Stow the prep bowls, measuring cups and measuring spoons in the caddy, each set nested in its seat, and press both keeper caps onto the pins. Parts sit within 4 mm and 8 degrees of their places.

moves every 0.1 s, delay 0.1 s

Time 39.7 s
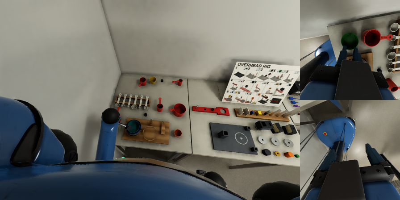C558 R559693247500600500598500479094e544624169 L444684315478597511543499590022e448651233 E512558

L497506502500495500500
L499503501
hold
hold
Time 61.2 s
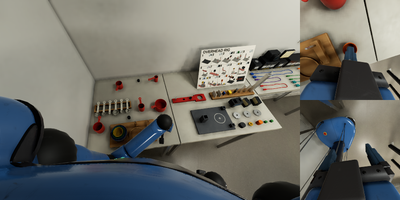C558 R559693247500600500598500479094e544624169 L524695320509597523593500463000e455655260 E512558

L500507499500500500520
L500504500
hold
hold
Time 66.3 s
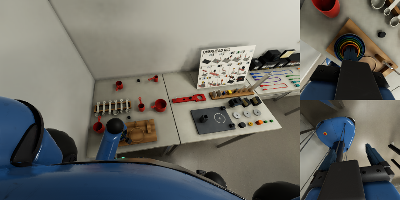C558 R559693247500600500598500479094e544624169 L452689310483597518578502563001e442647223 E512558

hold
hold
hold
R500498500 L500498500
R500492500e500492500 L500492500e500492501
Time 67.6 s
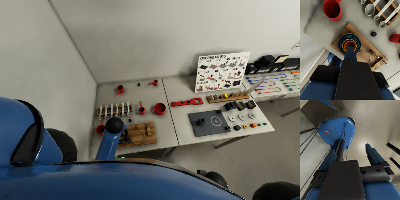C558 R559691247500600500598500479094e544623169 L452688310483597518578502563000e442648224 E512558

R500486500e500481501 L500486500e500480499
Re500489501 Le500487499
hold
hold
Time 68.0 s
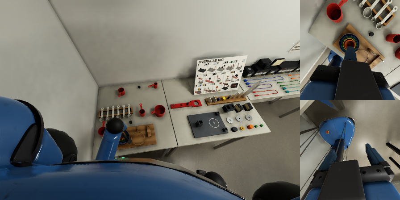C558 R559693247500600500598500479094e544624169 L452690310483597518578502563000e442647223 E512558

hold
hold
L504500503499502500540
L510502507499503500540
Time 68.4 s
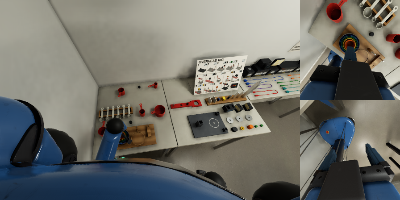C558 R559693247500600500598500479094e544624169 L453690310483597518578502562000e442647223 E512558

L518505513498506500540
L526507520497509499540
L534509526495511499540
L538509529495512499532
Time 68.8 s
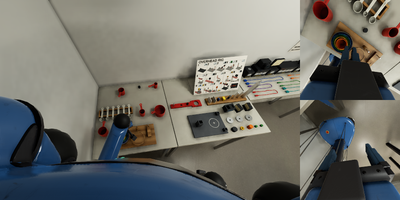C558 R559693247500600500598500479094e544624169 L462692317486598516585504553019e442651233 E512558

L540509530495512499500
L541510530495513499500
L540509530496513498500
L539508529496513498500
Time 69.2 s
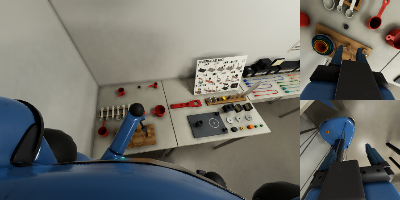C558 R559693246500600500598500479094e544624169 L480697330489599510593507535044e449655253 E512558

L538508529496513498500
L537509529496513497500
L537510528496513497500
L538511528497513497500
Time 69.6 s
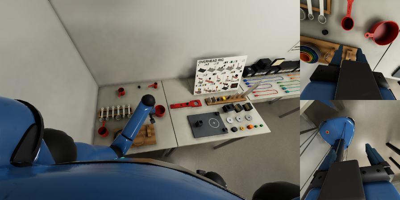C558 R559693247500600500598500479094e544624169 L497701343494600506599505516044e459654270 E512558

L539510527497513497500
L538509526497512497500
L533507523498511497500
L525506519498509498500
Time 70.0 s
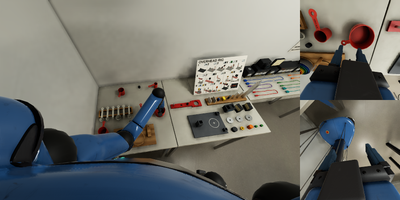C558 R559693246500600500598500479094e544624169 L514706355498600501600502496044e470648286 E512558

L517504513499505498500
L510502508500503499500
L504501503
hold
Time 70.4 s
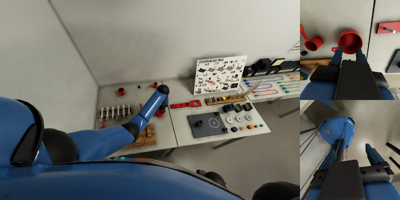C558 R559693246500600500598500479094e544624169 L520708361499600499599500488044e476643294 E512558

hold
hold
L499500500
hold
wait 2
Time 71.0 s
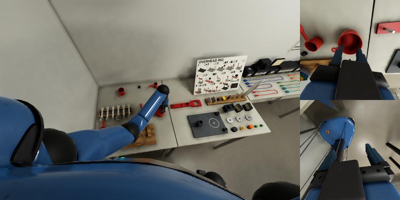C558 R559693246500600500598500479094e544624169 L520708361500600500599500488044e476643294 E512558

L499505502500499499500
L499510505
L500516505500499500500
L501520503500499500500
